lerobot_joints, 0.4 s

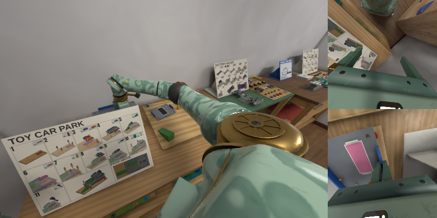R joints 83 42 -70 72 -142 114 105, 597 -321 112, 1 1 -100, -90 43 -1, 6. L joints 124 40 -97 124 144 -105 115, 387 138 263, -1 -1 -100, -1 100 -1, 110. Torso joints 275. Base. Head -54 39. Camera 143 -70 542, 46 -63 -62, -81 -59 0
{"right_j1.pos": 82.8, "right_j2.pos": 41.8, "right_j3.pos": -69.9, "right_j4.pos": 72.0, "right_j5.pos": -142.2, "right_j6.pos": 113.8, "right_j7.pos": 105.4, "right_grip.pos": 5, "left_j1.pos": 124.4, "left_j2.pos": 40.1, "left_j3.pos": -97.3, "left_j4.pos": 123.6, "left_j5.pos": 143.6, "left_j6.pos": -105.0, "left_j7.pos": 115.3, "left_grip.pos": 100, "t1.pos": 275.4, "forward.pos": 0.0, "left.pos": 0.0, "turn_left.pos": 0.0, "pan.pos": -53.9, "tilt.pos": 38.5}

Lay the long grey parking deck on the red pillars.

{"right_j1.pos": 81.4, "right_j2.pos": 42.9, "right_j3.pos": -69.0, "right_j4.pos": 75.5, "right_j5.pos": -142.6, "right_j6.pos": 112.9, "right_j7.pos": 108.0, "right_grip.pos": 0, "left_j1.pos": 124.4, "left_j2.pos": 40.2, "left_j3.pos": -97.3, "left_j4.pos": 123.6, "left_j5.pos": 143.6, "left_j6.pos": -105.0, "left_j7.pos": 115.3, "left_grip.pos": 100, "t1.pos": 275.4, "forward.pos": 0.2, "left.pos": 0.2, "turn_left.pos": 0.0, "pan.pos": -53.9, "tilt.pos": 38.5}
